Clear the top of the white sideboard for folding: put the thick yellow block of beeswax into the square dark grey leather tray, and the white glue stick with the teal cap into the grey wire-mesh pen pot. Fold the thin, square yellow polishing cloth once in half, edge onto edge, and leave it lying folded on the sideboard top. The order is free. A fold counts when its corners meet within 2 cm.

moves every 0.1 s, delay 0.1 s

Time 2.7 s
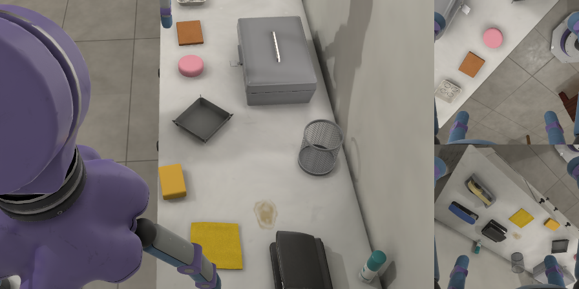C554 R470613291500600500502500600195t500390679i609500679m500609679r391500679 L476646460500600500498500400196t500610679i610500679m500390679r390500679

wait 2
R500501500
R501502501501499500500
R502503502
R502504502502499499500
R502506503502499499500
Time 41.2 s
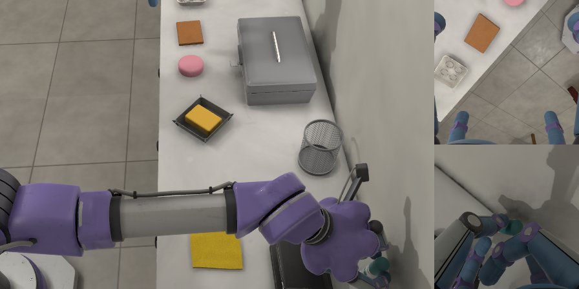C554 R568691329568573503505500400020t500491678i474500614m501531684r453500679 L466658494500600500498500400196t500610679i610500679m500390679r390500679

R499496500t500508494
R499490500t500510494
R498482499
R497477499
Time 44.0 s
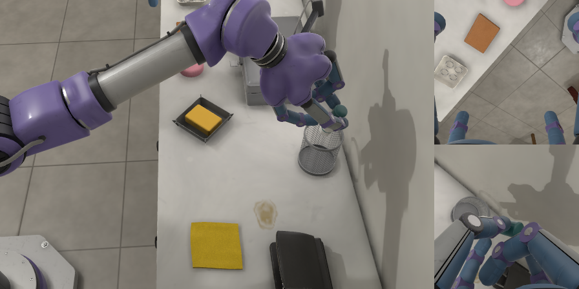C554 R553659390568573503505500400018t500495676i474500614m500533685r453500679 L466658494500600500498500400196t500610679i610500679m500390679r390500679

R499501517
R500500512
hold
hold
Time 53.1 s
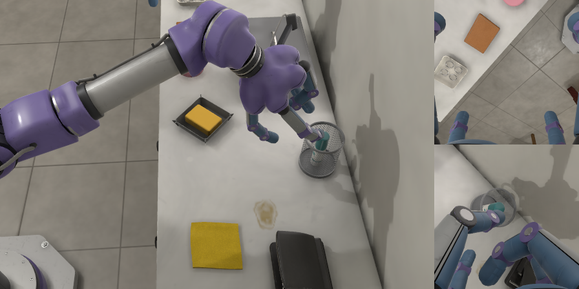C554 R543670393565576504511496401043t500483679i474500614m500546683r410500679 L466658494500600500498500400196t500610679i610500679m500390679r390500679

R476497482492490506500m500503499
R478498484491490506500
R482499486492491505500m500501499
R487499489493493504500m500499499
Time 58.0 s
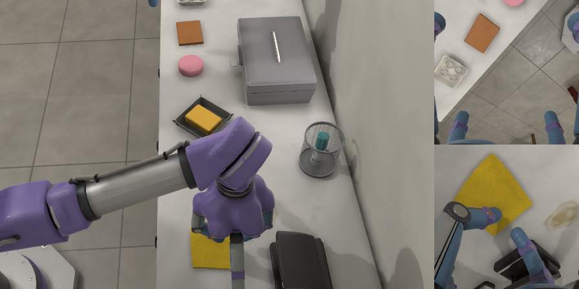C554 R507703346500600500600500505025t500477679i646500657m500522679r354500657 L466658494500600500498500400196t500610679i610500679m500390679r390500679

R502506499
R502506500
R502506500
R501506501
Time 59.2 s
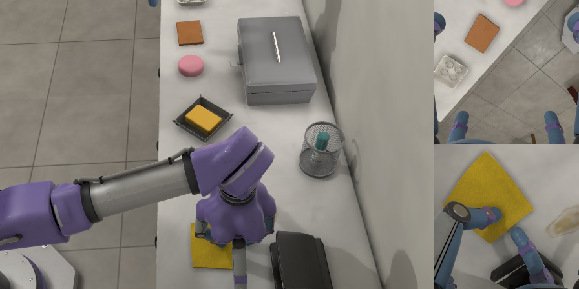C554 R508709346500600500600500505025t500477679i646500657m500522679r354500657 L466658494500600500498500400196t500610679i610500679m500390679r390500679

R500502499
R500503499
R500503500
R500500500
Rt500499501
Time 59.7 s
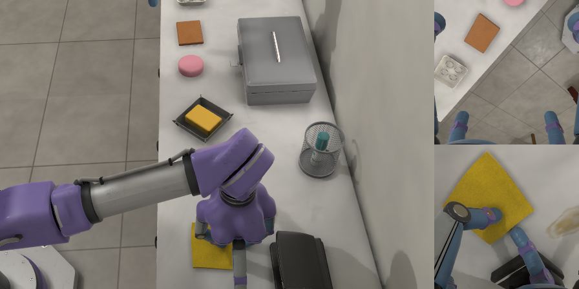C554 R508709346500600500600500505024t500478678i646500657m500522679r354500657 L466658494500600500498500400196t500610679i610500679m500390679r390500679

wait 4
Rt500498501
R500502500
hold
R500503500
hold
hold
hold
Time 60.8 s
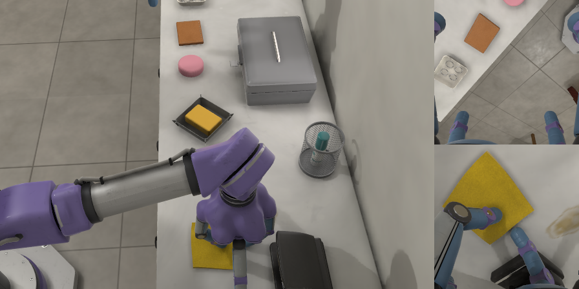C554 R508709346500600500600500505025t500478679i646500657m500522679r354500657 L466658494500600500498500400196t500610679i610500679m500390679r390500679

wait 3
Rt500501500m500497499
Rt500507496i496500504m500488494r503500503
Rt500503499i499500501m500496498r501500501
Rt500508496i496500504m500488493r503500503
R500501500t500512493i495500504m500482489r506500505
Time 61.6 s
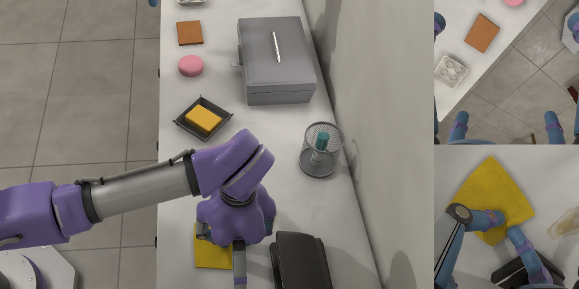C554 R508710346500600500600500505013t500483676i644500659m500515676r355500659 L466658494500600500498500400196t500610679i610500679m500390679r390500679

R500502500t500514491i492500506m500479486r510500508
R501502500t500510494i492500506m500486491
Ri492500506r508500506
R500502500i492500505r508500506
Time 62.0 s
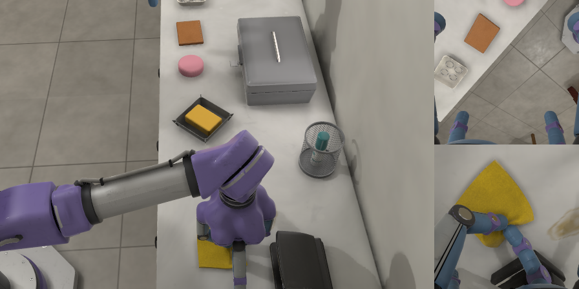C554 R508710346500600500600500505000t500489673i636500666m500507671r364500666 L466658494500600500498500400196t500610679i610500679m500390679r390500679

R500503500i492500505r508500505
R500503500t500508496i492500505m500488493r506500504
Rt500507496i492500505m500490494r503500502
Rt500506497i491500505m500491495r504500502
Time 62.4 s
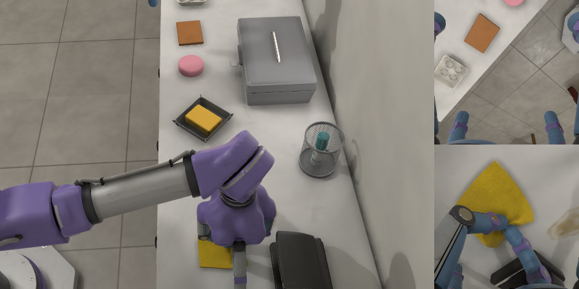C554 R508710346500600500600500505000t500489674i627500672m500507671r372500672 L466658494500600500498500400196t500610679i610500679m500390679r390500679

Rt500505498m500493496r503500501
Rt500503499m500495498r502500501
Rt500502500i496500501m500497499r504500502
Rt500501500i497500501m500499500r505500503
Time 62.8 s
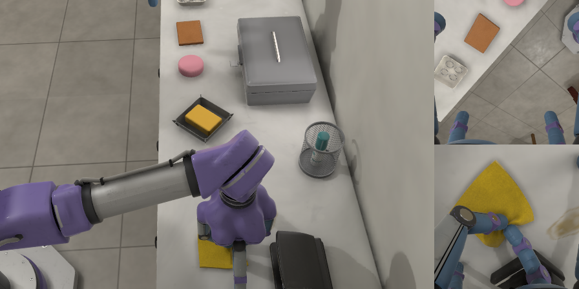C554 R508710346500600500600500505000t500489674i619500676m500507672r375500673 L466658494500600500498500400196t500610679i610500679m500390679r390500679

Rt500499501i497500501m500502501r504500502
Rt500497502i499500500m500503503
Rt500501500i505500498m500498499r498500498
Rt500507496i507500497m500489493
Rt500512493i504500498m500481487r500500499
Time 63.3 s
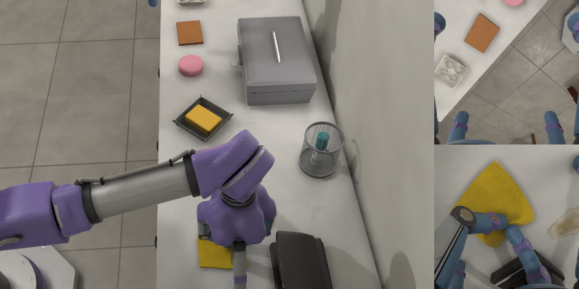C554 R508710346500600500600500505001t500489674i616500676m500509674r380500675 L466658494500600500498500400196t500610679i610500679m500390679r390500679

R499503500i498500501r503500501
Ri496500502r504500502
Ri496500502r504500502
hold
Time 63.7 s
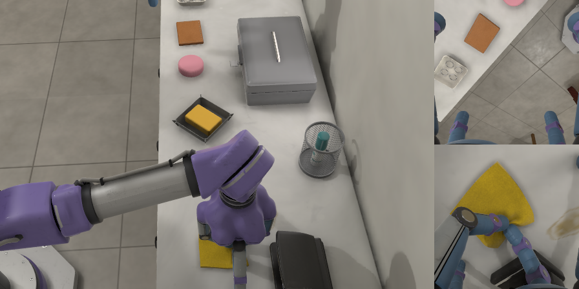C554 R508710346500600500600500505000t500491674i618500676m500508673r382500675 L466658494500600500498500400196t500610679i610500679m500390679r390500679

Ri498500501r502500501
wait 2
R500500500
hold
R499498500
R498496500
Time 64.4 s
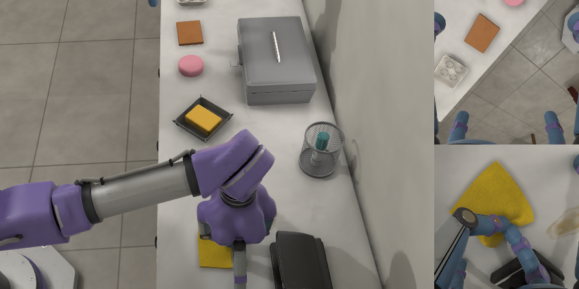C554 R508710346500600500600500505000t500492673i616500677m500505672r384500677 L466658494500600500498500400196t500610679i610500679m500390679r390500679

R499494500t500509495
R499494500m500487491
R499493500
R499492500t500509494m500486491
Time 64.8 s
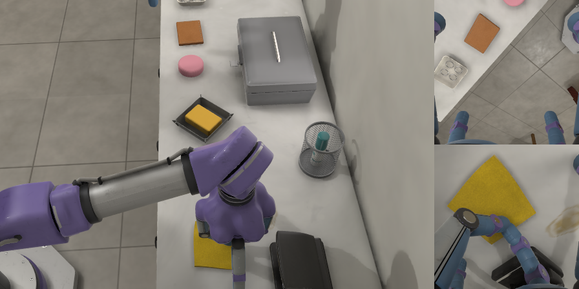C554 R508708346500600500600500505000t500493673i616500677m500504671r384500677 L466658494500600500498500400196t500610679i610500679m500390679r390500679

R500502500t500496505i530500480m500508507r470500481
hold
Rt500498504i525500483m500506506
Rt500502502m500500503
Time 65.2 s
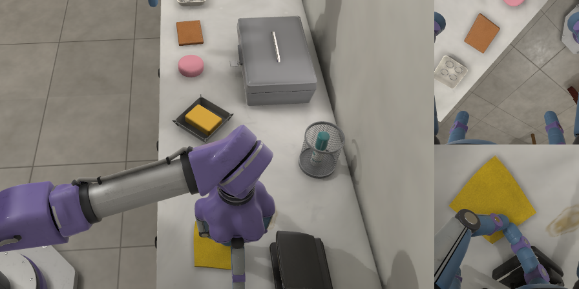C554 R507708346500600500600500505000t500490677i637500665m500508676r362500664 L466658494500600500498500400196t500610679i610500679m500390679r390500679

Rt500504501m500497501
R499500500t500490500m500509500
R496498499t500482500m500518500
R492497499t500482500m500517500
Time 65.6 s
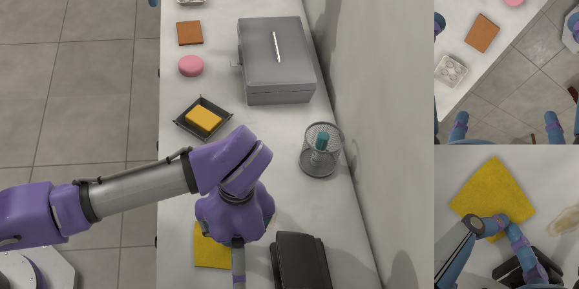C554 R507707346500600500600500505000t500490679i646500657m500510679r354500658 L466658494500600500498500400196t500610679i610500679m500390679r390500679

R488497499t500490500
R484498499
R481499499500500502500
R479500500500500503500
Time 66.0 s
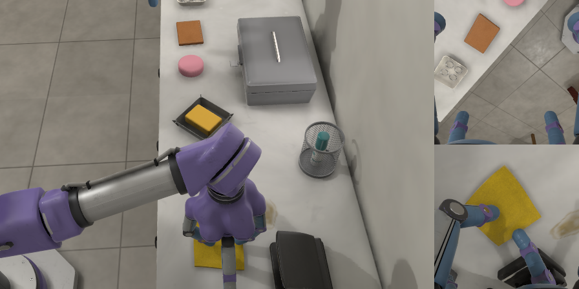C554 R502706345500600500600500505034t500473679i646500657m500526679r354500658 L466658494500600500498500400196t500610679i610500679m500390679r390500679

R479500500500500504500
R480500500500500504500
R482500500
R484501500500500502500
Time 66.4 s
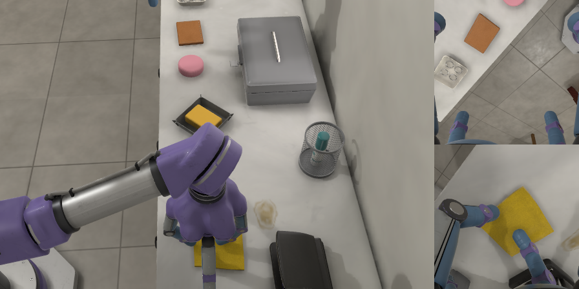C554 R493706346497600500600503506034t500473679i646500657m500527679r354500658 L466658494500600500498500400196t500610679i610500679m500390679r390500679

R489502500
R495503500
R498502500
hold
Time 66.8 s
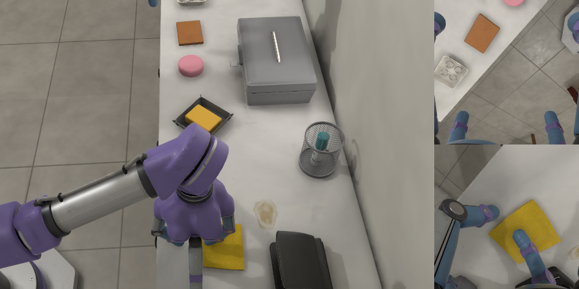C554 R489707346495600500600505506034t500473679i646500657m500527679r354500658 L466658494500600500498500400196t500610679i610500679m500390679r390500679

hold
hold
R500501500
R500502500
R500503500
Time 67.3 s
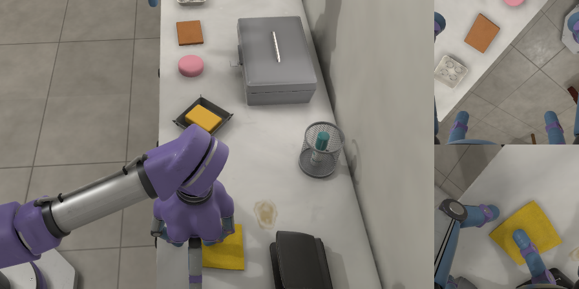C554 R488707346495600500600505506034t500473679i646500657m500527679r354500658 L466658494500600500498500400196t500610679i610500679m500390679r390500679

hold
R500502500
R500502500
R500503500
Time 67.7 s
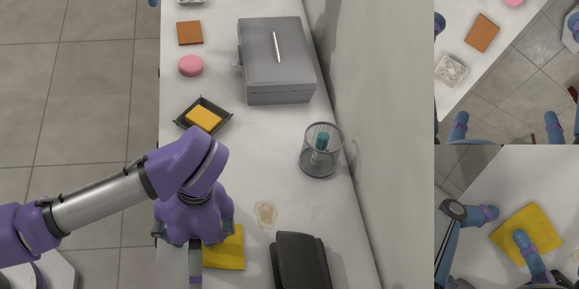C554 R488708346495600500600505506034t500473679i646500657m500527679r354500658 L466658494500600500498500400196t500610679i610500679m500390679r390500679

hold
R500502500
hold
R499502500
R499502499m501501500
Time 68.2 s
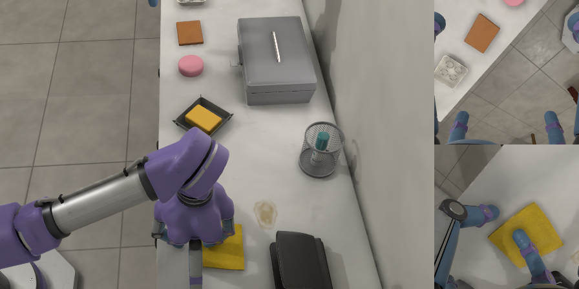C554 R488709346495600500600505506034t500473679i646500657m500526679r354500658 L466658494500600500498500400196t500610679i610500679m500390679r390500679

R500500500m501502500
R500500500
Rm500502501
Rm500502501
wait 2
Rm500502501
hold
R500501499
Rm500502502
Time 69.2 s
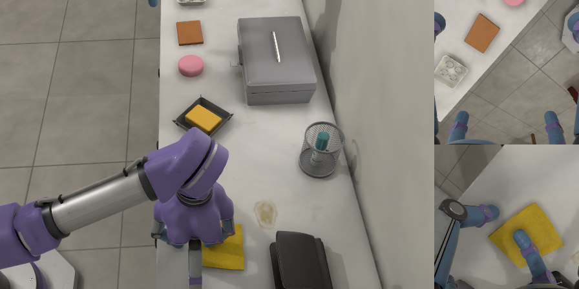C554 R488709346495600500600505506034t500473679i646500657m500527678r354500658 L466658494500600500498500400196t500610679i610500679m500390679r390500679

hold
R499501500
R497501500m499502501
R494502499
R491502499m499502501
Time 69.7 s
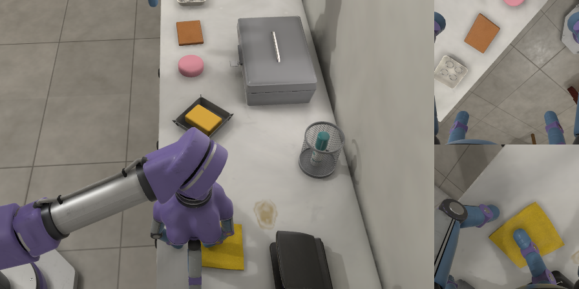C554 R488708345495600500600505506035t500473679i646500657m500527679r354500658 L466658494500600500498500400196t500610679i610500679m500390679r390500679

R490501499
R489502499500499501500
R489502499m500501500
R489502499
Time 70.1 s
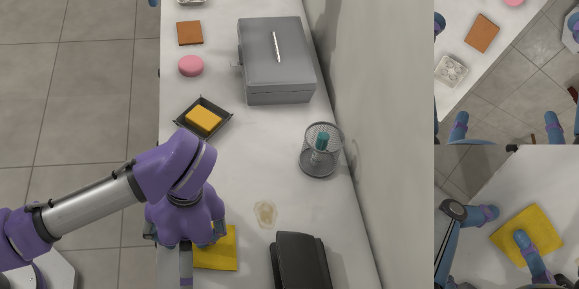C554 R484708345495600500600505506035t500473679i646500657m500528679r354500658 L466658494500600500498500400196t500610679i610500679m500390679r390500679

R488502499
R488501499500499501500
R489501498
R489502498
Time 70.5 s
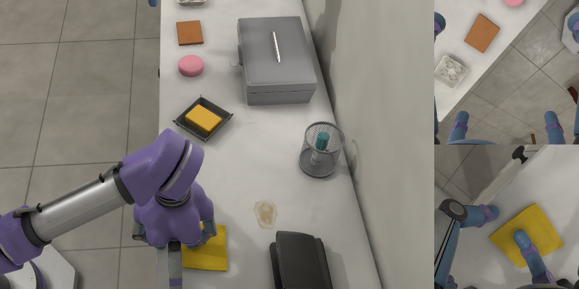C554 R479709345495600500600505507035t500473679i646500657m500528679r354500658 L466658494500600500498500400196t500610679i610500679m500390679r390500679

R489502499500499500500m500500501
R489501499
R489501499
R489502498
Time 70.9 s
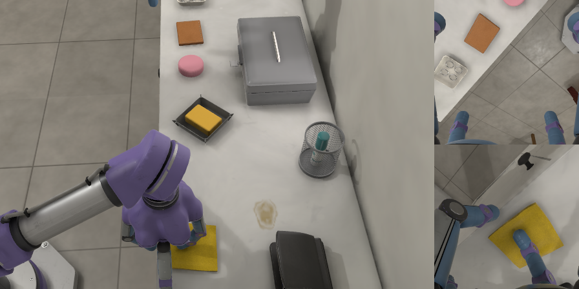C554 R475708345496600500600504508035t500473679i646500657m500528679r354500658 L466658494500600500498500400196t500610679i610500679m500390679r390500679

R488502499499499501500m501500500
R488502499
R490501499
R491501499m500501500
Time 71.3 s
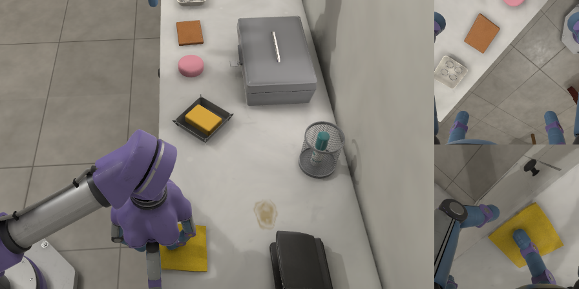C554 R470709344496600499599504509034t500473679i646500657m500527679r354500658 L466658494500600500498500400196t500610679i610500679m500390679r390500679

R493502499
R495502499
hold
R499501500
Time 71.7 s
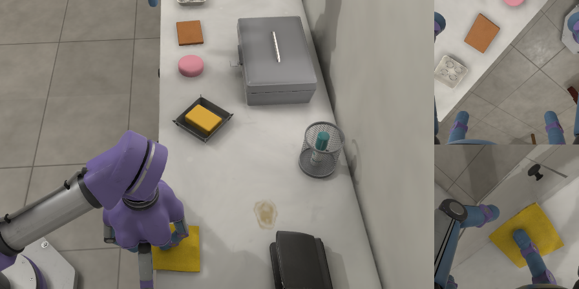C554 R467709344496600499599504509034t500473679i646500657m500527678r354500658 L466658494500600500498500400196t500610679i610500679m500390679r390500679

hold
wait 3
R499501500
R498501500
R497501500m499502501
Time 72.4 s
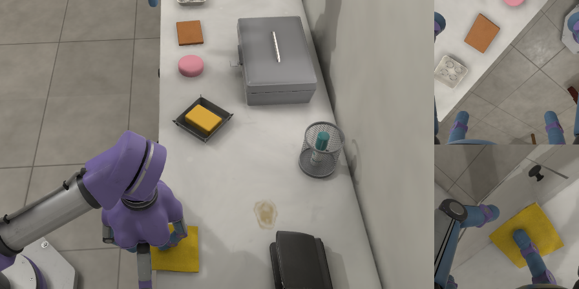C554 R466709344495600499599505509034t500473679i646500657m500527678r354500658 L466658494500600500498500400196t500610679i610500679m500390679r390500679

hold
hold
R500498500
R499497499
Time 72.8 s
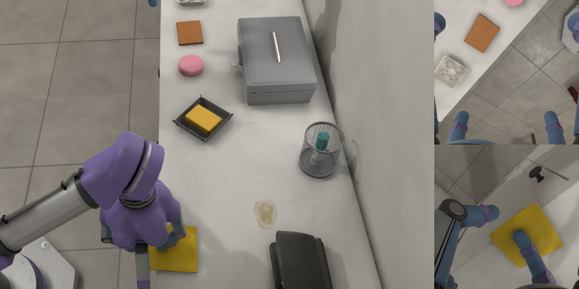C554 R466709344495600499599505509035t500473679i646500657m500527679r354500658 L466658494500600500498500400196t500610679i610500679m500390679r390500679

R499496500501500498500m500501501
R498497501501500495500m500499500
R497499501501501491500
R496500500501501488500m501499499
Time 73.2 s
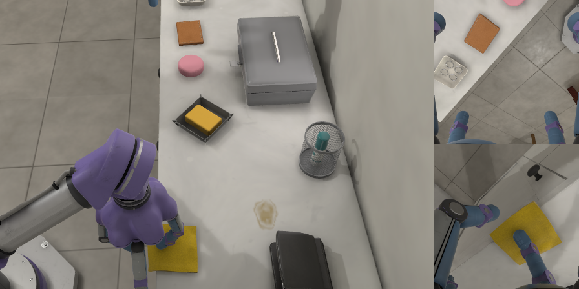C554 R465707344500600500600500509036t500473679i646500657m499528679r354500658 L466658494500600500498500400196t500610679i610500679m500390679r390500679

R496501499501501487500
R496502500501502487500
R497502500502502487500
R497502500502501487500
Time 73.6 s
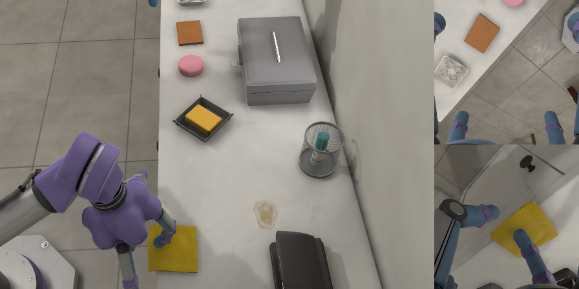C554 R464708344519598501598481506035t500473679i646500657m500527679r354500658 L466658494500600500498500400196t500610679i610500679m500390679r390500679

R497502500501500486500
R497502501501500486500
R498503501501501486500
R498504501501500486500
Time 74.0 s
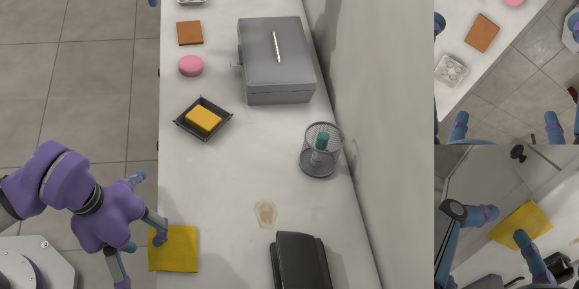C554 R464708344538593502592462505035t500473679i646500657m500528679r354500658 L466658494500600500498500400196t500610679i610500679m500390679r390500679

R498504500501500486500
R499504499501500486500
R499504500501500486500
R499504500501500486500
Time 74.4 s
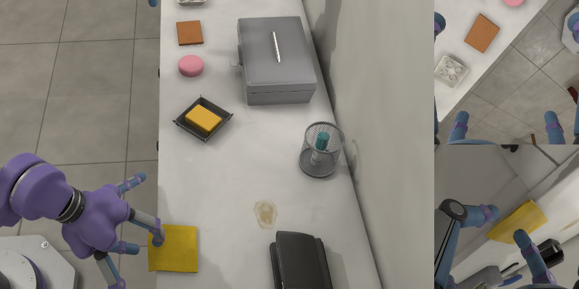C554 R464710344555583502583445505035t500473679i646500657m500528679r354500658 L466658494500600500498500400196t500610679i610500679m500390679r390500679

R500504500501500486500
R500505500501500486500
R500504500501500486500
R500504499502500486500
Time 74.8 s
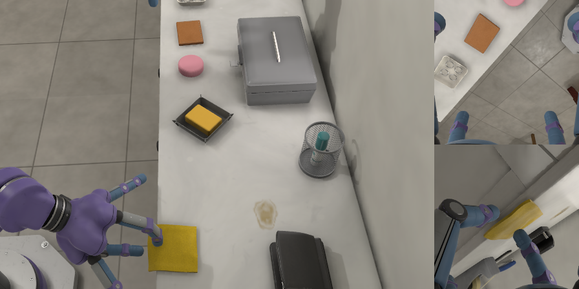C554 R465711344571571503570429504035t500473679i646500657m500528679r354500658 L466658494500600500498500400196t500610679i610500679m500390679r390500679

R501504499502500486500
R502504500501500487500
R502504501501500488500
R502504500501500490500
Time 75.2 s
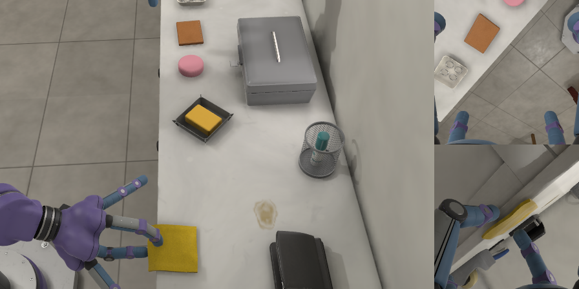C554 R466711344583556504556417503035t500473679i646500657m500528679r354500658 L466658494500600500498500400196t500610679i610500679m500390679r390500679

R501503500501500492500
R500502501500500495500
R500500501
R500500500500500499500
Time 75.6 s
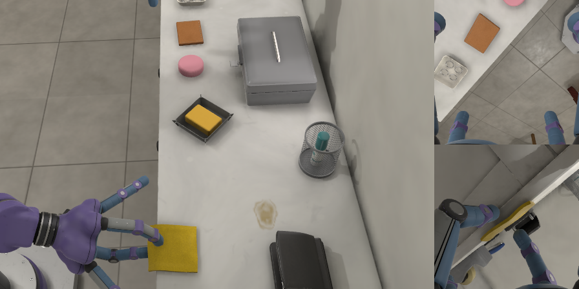C554 R467712345588547504547412503035t500473679i646500657m500528679r354500658 L466658494500600500498500400196t500610679i610500679m500390679r390500679

hold
hold
R501501500t500505500m500496500
R502501500
R502501500t500505500m500495500
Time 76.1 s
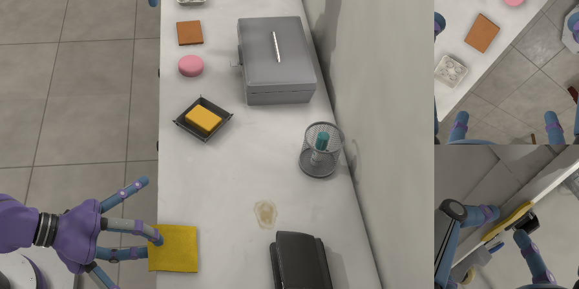C554 R467712344588547504547412503034t500474679i646500657m500527679r354500658 L466658494500600500498500400196t500610679i610500679m500390679r390500679

Rt500506500m500495500
Rt500505500m500495500
Rt500506500m500495500
Rt500506500m500495500
